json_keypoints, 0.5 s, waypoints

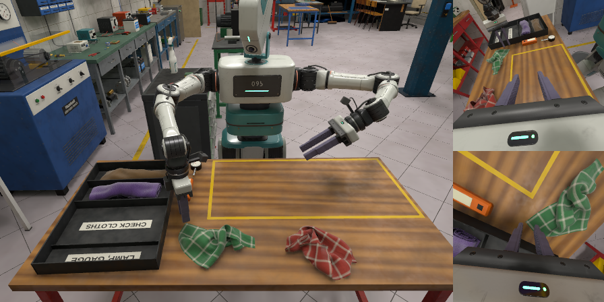R 634 -270 873, 1 1 -100, 93 38 2, 30. L 468 150 1006, 5 -82 -57, -100 -1 -8, 50. Base. Camera 1299 -106 1535, -85 -2 -53, -1 100 -2
{"right": {"points": [632.2, -270.5, 992.7, 610.6, -279.2, 872.3, 657.3, -260.1, 873.2]}, "left": {"points": [462.0, 248.2, 1074.2, 433.4, 149.6, 1002.8, 503.5, 150.0, 1008.7]}, "base": [0.0, 0.0, 0.000]}

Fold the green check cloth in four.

{"right": {"points": [633.0, -267.8, 982.1, 610.2, -277.1, 861.6, 659.7, -257.0, 862.6]}, "left": {"points": [462.0, 248.2, 1074.2, 433.3, 149.7, 1002.6, 503.4, 150.1, 1008.6]}}
